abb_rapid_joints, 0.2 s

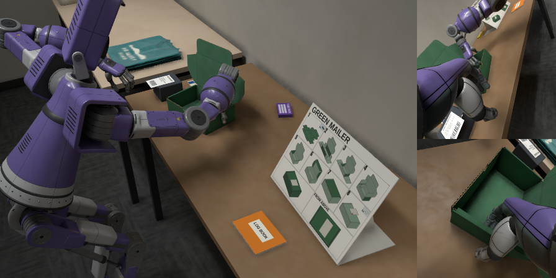R joints 99 11 -51 58 70 -94 -60, 600 -50 817, 1 -27 -96, -11 96 -27, 49, tips 15 15 124, 21 79 125, 4 79 125, -13 79 121. L joints 77 118 -56 142 129 -30 -55, 337 269 923, 19 -5 -98, -52 84 -15, 44, tips 15 -18 124, 21 -76 126, 4 -77 125, -13 -77 122. Torso joints 332. Base. Camera -263 -1363 1818, 43 70 -57, 83 -56 -7
T_ROB_R: MoveAbsJ [98.8,11.4,-50.6,57.6,70.3,-93.6,-60.4], vmax, fine, tool0;
T_ROB_R: g_MoveTo 49.2;
T_ROB_R: Set_thumb [14.7,14.7,124.4];
T_ROB_R: Set_index [20.5,78.8,125.3];
T_ROB_R: Set_middle [4.4,79.0,125.2];
T_ROB_R: Set_ring [-12.8,79.4,121.2];
T_ROB_L: MoveAbsJ [77.1,118.3,-56.0,141.5,128.7,-29.5,-54.8], vmax, fine, tool0;
T_ROB_L: g_MoveTo 43.8;
T_ROB_L: Set_thumb [15.1,-17.6,124.2];
T_ROB_L: Set_index [21.0,-76.1,125.7];
T_ROB_L: Set_middle [4.3,-76.8,125.1];
T_ROB_L: Set_ring [-12.9,-76.9,121.8];
Set_torso [331.8];
Set_base [0.0,0.0,0.0];

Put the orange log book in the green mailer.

T_ROB_R: MoveAbsJ [99.0,11.4,-50.6,57.7,70.3,-93.8,-60.3], vmax, fine, tool0;
T_ROB_R: g_MoveTo 49.4;
T_ROB_R: Set_thumb [14.9,13.8,124.9];
T_ROB_R: Set_index [20.7,79.7,125.6];
T_ROB_R: Set_middle [3.9,79.6,125.1];
T_ROB_R: Set_ring [-12.9,79.6,121.3];
T_ROB_L: Set_thumb [15.0,-17.2,124.2];
T_ROB_L: Set_index [21.0,-76.5,125.7];
T_ROB_L: Set_middle [4.3,-77.1,125.1];
T_ROB_L: Set_ring [-12.9,-76.8,121.8];
